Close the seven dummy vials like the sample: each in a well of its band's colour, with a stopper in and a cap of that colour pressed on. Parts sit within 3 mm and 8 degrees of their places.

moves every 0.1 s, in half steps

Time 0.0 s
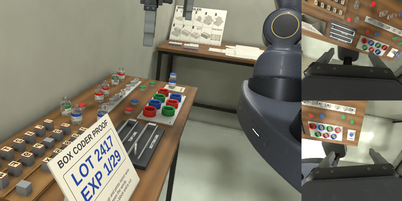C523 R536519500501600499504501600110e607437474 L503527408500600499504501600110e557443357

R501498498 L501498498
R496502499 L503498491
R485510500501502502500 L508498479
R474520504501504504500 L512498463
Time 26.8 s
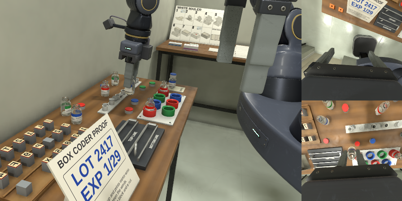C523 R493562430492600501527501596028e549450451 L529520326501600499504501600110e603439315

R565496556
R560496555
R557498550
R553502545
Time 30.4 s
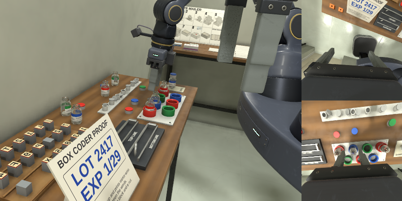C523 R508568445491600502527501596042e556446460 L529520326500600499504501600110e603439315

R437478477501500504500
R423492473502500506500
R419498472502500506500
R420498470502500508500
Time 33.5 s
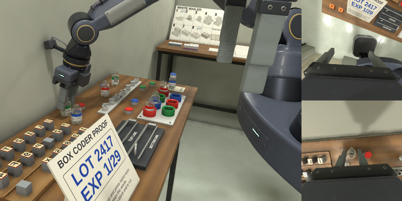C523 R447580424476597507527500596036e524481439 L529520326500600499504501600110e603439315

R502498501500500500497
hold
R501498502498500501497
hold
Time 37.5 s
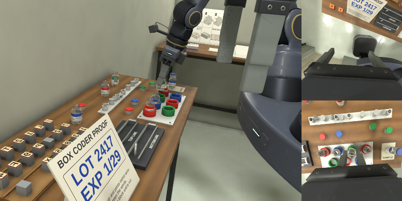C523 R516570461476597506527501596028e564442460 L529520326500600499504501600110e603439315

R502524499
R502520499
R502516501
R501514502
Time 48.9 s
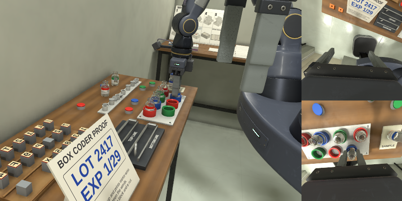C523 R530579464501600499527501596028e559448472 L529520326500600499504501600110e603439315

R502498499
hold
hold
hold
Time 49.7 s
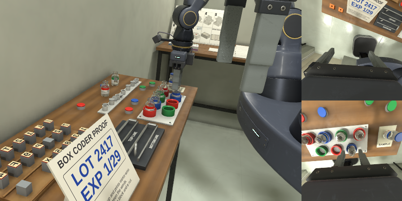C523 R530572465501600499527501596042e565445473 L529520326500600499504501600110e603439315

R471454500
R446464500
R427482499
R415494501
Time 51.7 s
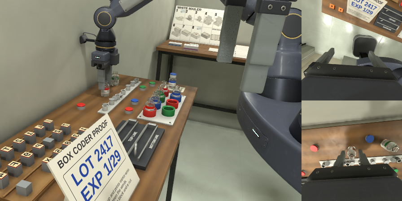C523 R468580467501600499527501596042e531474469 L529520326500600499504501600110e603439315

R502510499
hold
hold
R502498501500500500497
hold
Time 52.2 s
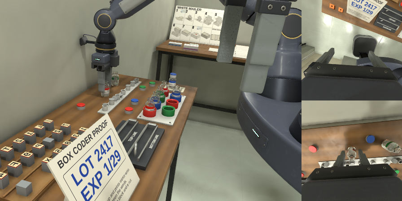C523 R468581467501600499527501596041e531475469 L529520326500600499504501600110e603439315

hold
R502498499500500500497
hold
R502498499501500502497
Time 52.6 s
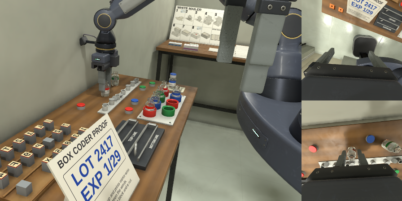C523 R468581467501600499527501596033e531475469 L529520326500600499504501600110e603439315

hold
R502498499500500500497
hold
R500500500500500500497
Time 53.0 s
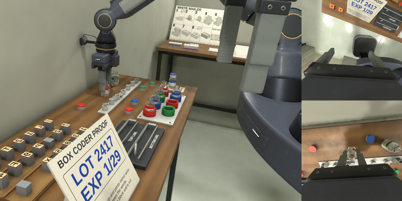C523 R468581467501600499527500596028e531475469 L529520326500600499504501600110e603439315

hold
R502498501500500500497
hold
R502500499500500500497
R502500499500500500497
hold
R502498499500500500497
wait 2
R501486502e505496509
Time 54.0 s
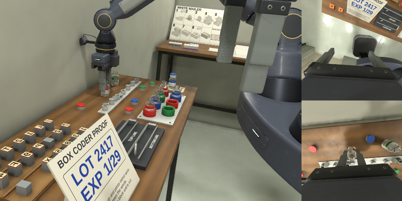C523 R468581467501600499527500596028e531475469 L529520326500600499504501600110e603439315

R501470502
R501454502
R502444499
R508434498
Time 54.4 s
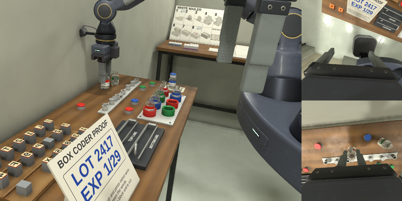C523 R468572467501600499527500596028e534471470 L529520326500600499504501600110e603439315

R519430494
R545450489
R572476482
R583492477
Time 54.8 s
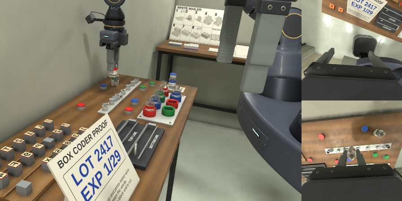C523 R477562465501600499527500596028e542460470 L529520326501600499504501600110e603439315

R587496476
R589498475
R587500476
R589498475
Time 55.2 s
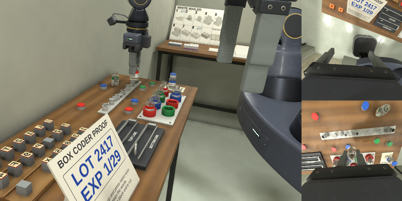C523 R495562459500600500527500596028e553451469 L529520326501600499504501600110e603439315

R587496476
R583496477
R583500477
R575500479
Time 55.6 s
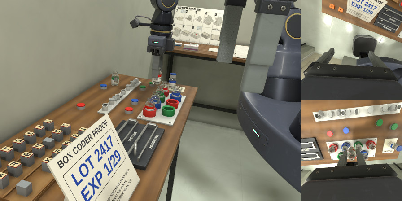C523 R514562454501600499527500596028e563444469 L529520326501600499504501600110e603439315

R566502482
R554514486
R543528489
R523536493
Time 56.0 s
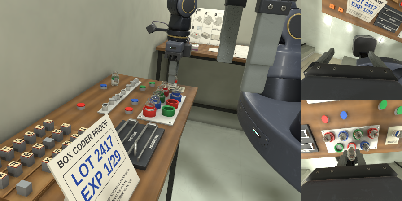C523 R525565450501600499527500596028e567442468 L529520326500600499504501600110e603439315

R510538497
R504532501
R502526501
R501520502
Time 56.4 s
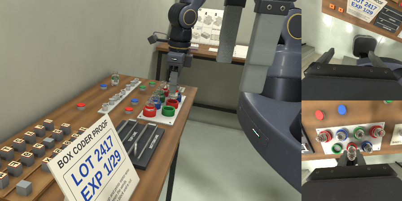C523 R526572450501600499527500596028e560445466 L529520326500600499504501600110e603439315

R501516502
R500514500
R500514500
R501514502
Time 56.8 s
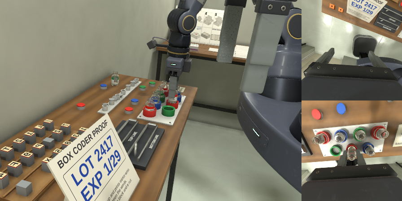C523 R526576450501600499527500596028e557447464 L529520326500600499504501600110e603439315

R502514501
R502514501
R502512501
hold
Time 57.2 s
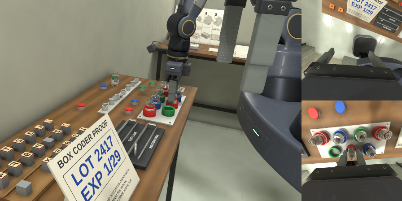C523 R526579450501600499527500596028e554448464 L529520326500600499504501600110e603439315

R502502501
hold
hold
R501498502500500500514
hold
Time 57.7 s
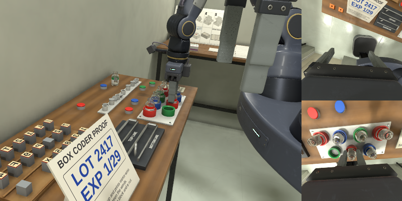C523 R526579450501600499527501596028e553449464 L529520326500600499504501600110e603439315

hold
hold
hold
R502500499
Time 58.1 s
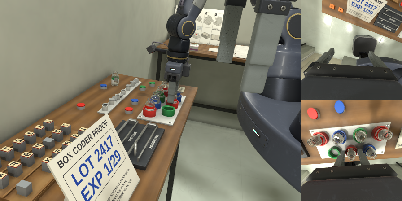C523 R526579450501600499527500596042e553449464 L529520326500600499504501600110e603439315

hold
hold
hold
R502486501
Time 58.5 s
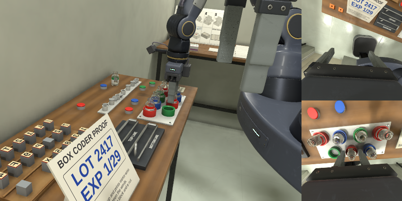C523 R526579450501600499527500596042e553449463 L529520326500600499504501600110e603439315

R502470501
R502456499
R499450502
R482452518501500502500
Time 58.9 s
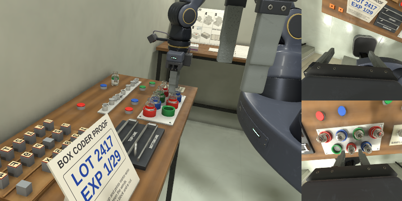C523 R526570451501600499527500596042e561444466 L529520326500600499504501600110e603439315

R462464534
R445480548501500502500
R435492555501500504500
R434500560501500504500
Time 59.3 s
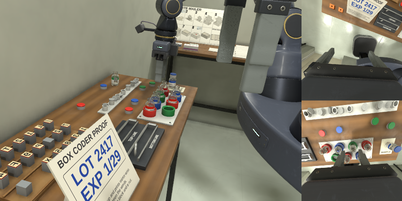C523 R513566462499600500527500596042e562445471 L529520326500600499504501600110e603439315

R434502560501500504500
R436500557502500506500
R433500556
R434498558501500504500
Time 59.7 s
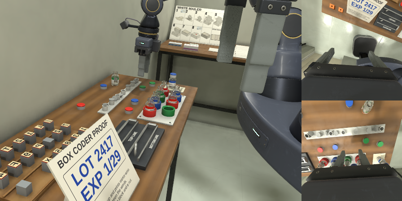C523 R499566474496600501527501596042e556450475 L529520326500600499504501600110e603439315

R432498560502500506500
R432500560
R432500558501500504500
R439496554502500506500
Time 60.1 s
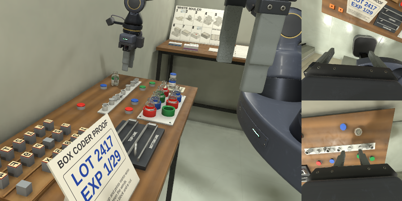C523 R484566487493600501527501596042e550458479 L529520326500600499504501600110e603439315

R443496553
R449506545501500504500
R457520536501500504500
R475532522
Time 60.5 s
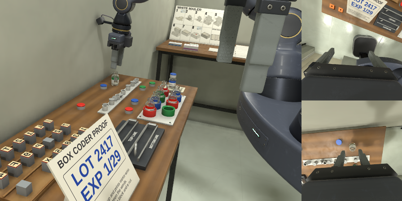C523 R473569496491600502527501596042e543466483 L529520326500600499504501600110e603439315

R492542509
R501542502
R504538501e489524512
R502530499
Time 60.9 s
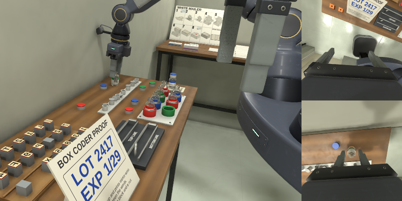C523 R473578497491600502527500596042e540471484 L529520326500600499504501600110e603439315

R502522499
R502510499
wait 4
R502498499500500500497
hold
hold
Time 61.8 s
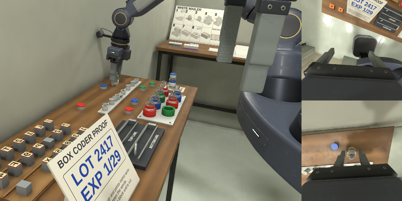C523 R473581497491600502527500596042e539473485 L529520326500600499504501600110e603439315

hold
hold
R500498500500500500497
hold
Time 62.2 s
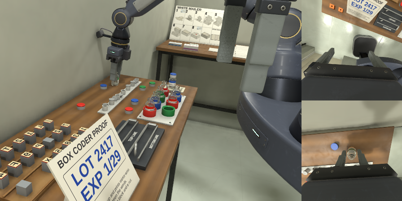C523 R473581497491600502527500596036e539473485 L529520326500600499504501600110e603439315

R502498499500500500497
hold
R502498499500500500497
hold
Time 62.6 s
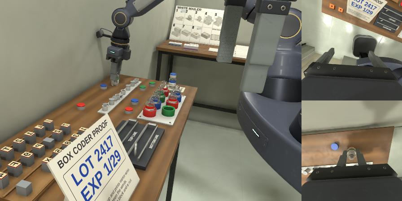C523 R473581497491600502527500596030e539473485 L529520326500600499504501600110e603439315

R502498499500500500497
hold
R502500499501500502497
hold
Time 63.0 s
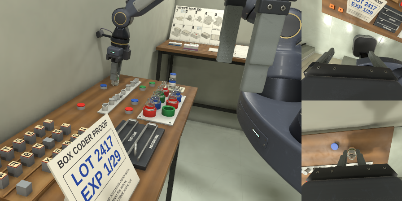C523 R473581497491600502527500596028e539473485 L529520326500600499504501600110e603439315

R502500499500500500497
R502500499498500501497
hold
R502500499500500500497
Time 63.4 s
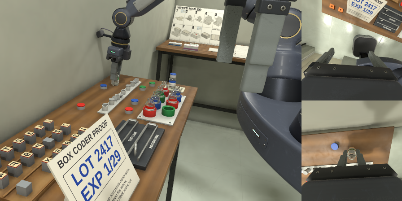C523 R473581497490599502527501596028e539473485 L529520326500600499504501600110e603439315

hold
hold
R500486500
R501472502
